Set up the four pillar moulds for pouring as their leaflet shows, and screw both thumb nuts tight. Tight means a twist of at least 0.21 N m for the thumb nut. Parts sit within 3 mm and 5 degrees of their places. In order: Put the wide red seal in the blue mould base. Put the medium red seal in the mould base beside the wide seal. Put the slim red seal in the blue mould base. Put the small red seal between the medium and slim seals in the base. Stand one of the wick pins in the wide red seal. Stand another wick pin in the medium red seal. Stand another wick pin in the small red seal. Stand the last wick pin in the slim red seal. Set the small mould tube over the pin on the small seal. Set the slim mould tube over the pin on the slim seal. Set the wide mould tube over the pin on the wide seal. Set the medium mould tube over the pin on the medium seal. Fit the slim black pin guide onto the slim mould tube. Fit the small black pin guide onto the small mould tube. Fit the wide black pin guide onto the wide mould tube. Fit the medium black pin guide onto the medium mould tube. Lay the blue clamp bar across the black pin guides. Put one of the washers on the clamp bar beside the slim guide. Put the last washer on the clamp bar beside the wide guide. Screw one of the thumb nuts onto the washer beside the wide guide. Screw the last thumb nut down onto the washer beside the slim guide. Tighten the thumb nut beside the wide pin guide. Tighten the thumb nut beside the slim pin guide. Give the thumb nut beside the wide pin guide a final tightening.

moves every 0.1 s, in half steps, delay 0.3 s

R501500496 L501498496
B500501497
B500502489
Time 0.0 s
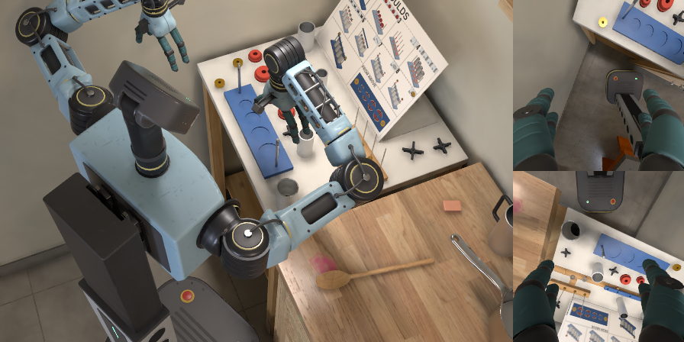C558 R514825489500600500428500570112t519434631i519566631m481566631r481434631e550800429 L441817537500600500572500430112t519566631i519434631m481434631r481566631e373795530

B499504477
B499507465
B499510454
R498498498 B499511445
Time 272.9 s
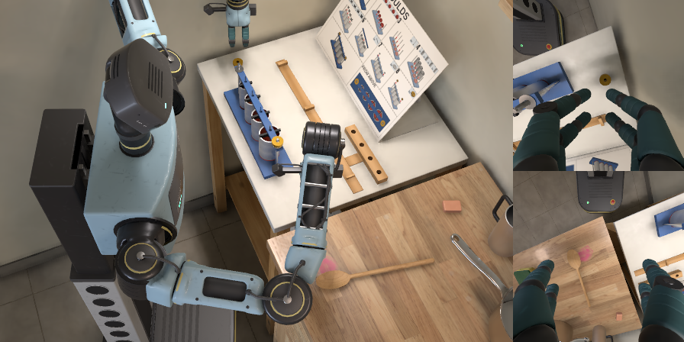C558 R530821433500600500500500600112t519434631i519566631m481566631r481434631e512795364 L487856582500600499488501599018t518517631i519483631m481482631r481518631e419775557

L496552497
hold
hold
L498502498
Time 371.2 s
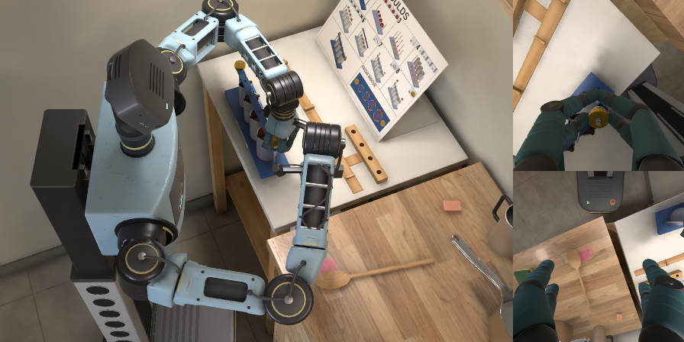C558 R530821433500600500500500600112t519434631i519566631m481566631r481434631e512795364 L515853490500600500449500414000t519503628i519493628m481481630r481520630e476809555

L495498493500528500500
hold
hold
hold
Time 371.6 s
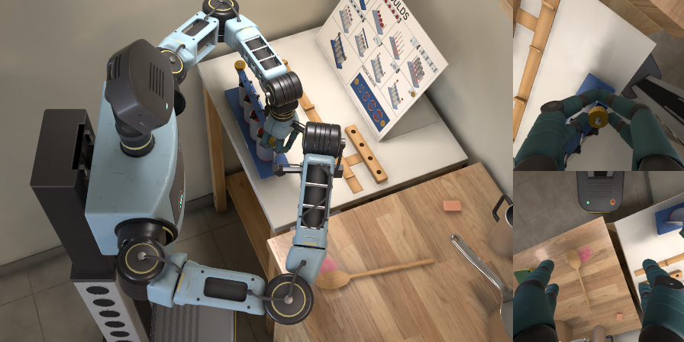C558 R530821433500600500500500600112t519434631i519566631m481566631r481434631e512795364 L515853489500600500437500423000t519503628i519493628m481480630r481519630e476809555

hold
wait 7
L495498497500514498500
L495498495500526498500
L493498494500534500500
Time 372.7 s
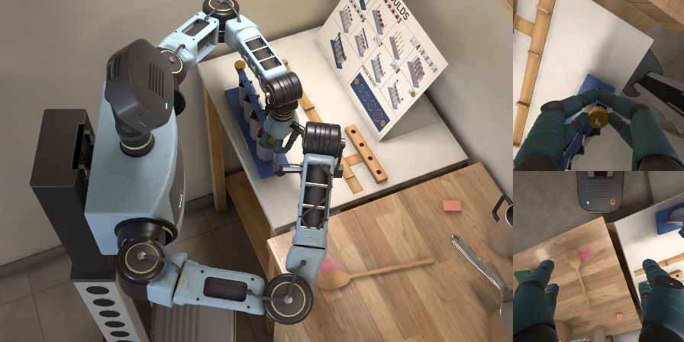C558 R530821433500600500500500600112t519434631i519566631m481566631r481434631e512795364 L515853489500600500433499426000t519503628i519493628m481480630r481519630e476809554

L493498494502536500500
L495498495502528500500
hold
L494498501500508500500
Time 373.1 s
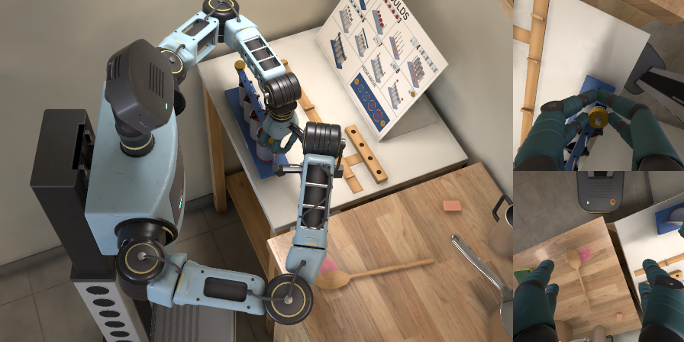C558 R530821433500600500500500600112t519434631i519566631m481566631r481434631e512795364 L514853489500600500425500434000t519503628i519493628m481480630r481519630e476809554

hold
hold
L496498501
hold
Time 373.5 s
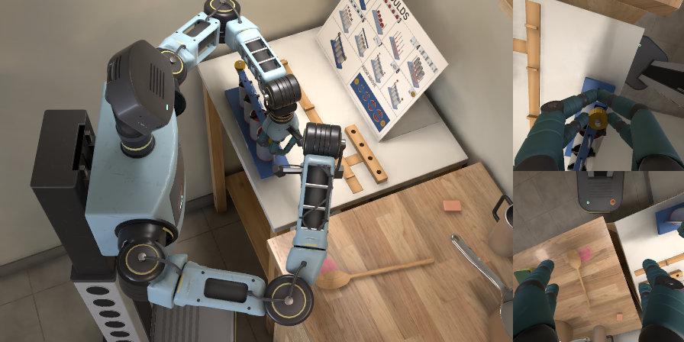C558 R530821432500600500500500600112t519434631i519566631m481566631r481434631e512795364 L514853488500600500419500441000t519503628i519493628m481480630r481519630e477809554

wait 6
L494498501500512500500
L492498500500524500500e502492500
L490498500500534500500
L490498500502536500500
L492500500502528500500
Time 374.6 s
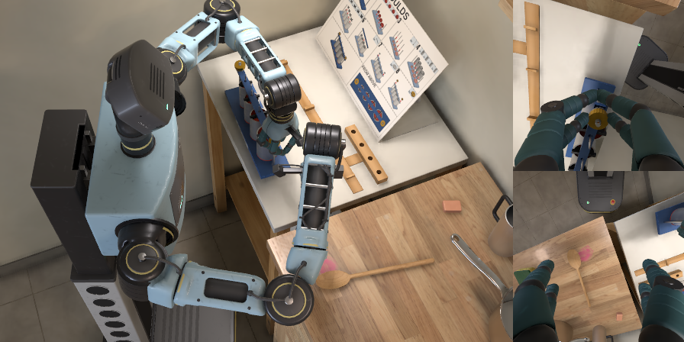C558 R530821432500600500500500600112t519434631i519566631m481566631r481434631e512795364 L514853488500600500417500444000t519503628i519493628m481480630r481519630e476809554

hold
hold
hold
L495498505
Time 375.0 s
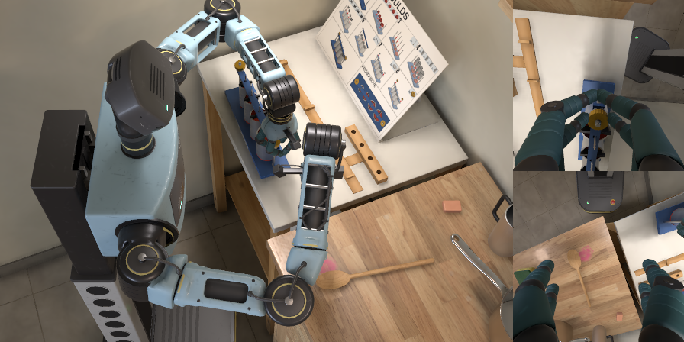C558 R530821432500600500500500600112t519434631i519566631m481566631r481434631e512795364 L513853487500600500409500458000t519503628i519493628m481480630r481519630e477808554

L494498507500502500500
hold
hold
hold
